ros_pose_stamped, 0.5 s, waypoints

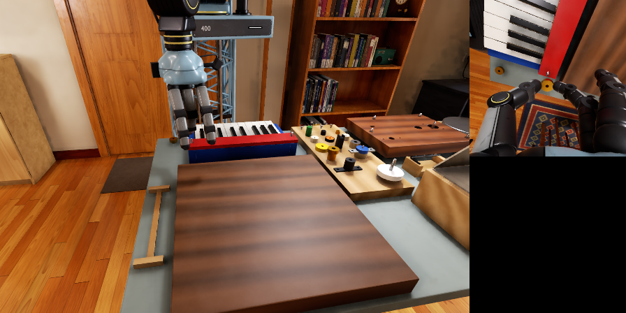R 555 -249 88, 0 1 -100, 100 0 0, 21, tips 0 -24 175, 30 96 176, 0 20 177, -30 94 176. Camera 1136 -387 337, -78 37 -51, 42 91 1
pose: {position: {x: 0.5548, y: -0.2493, z: 0.0878}, orientation: {x: -0.708, y: -0.706, z: -0.003, w: 0.001}}
gripper: {position: 0.0207}
thumb: {thumb_x: 0.0000, thumb_y: -0.0242, thumb_z: 0.1754}
index: {index_x: 0.0303, index_y: 0.0960, index_z: 0.1761}
middle: {middle_x: 0.0000, middle_y: 0.0198, middle_z: 0.1773}
ring: {ring_x: -0.0303, ring_y: 0.0939, ring_z: 0.1760}

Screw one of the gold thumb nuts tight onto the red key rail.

pose: {position: {x: 0.5551, y: -0.2399, z: 0.0720}, orientation: {x: -0.708, y: -0.706, z: -0.003, w: 0.001}}
gripper: {position: 0.0059}
thumb: {thumb_x: 0.0000, thumb_y: -0.0159, thumb_z: 0.1728}
index: {index_x: 0.0303, index_y: 0.0963, index_z: 0.1760}
middle: {middle_x: 0.0000, middle_y: 0.0069, middle_z: 0.1729}
ring: {ring_x: -0.0303, ring_y: 0.0940, ring_z: 0.1759}
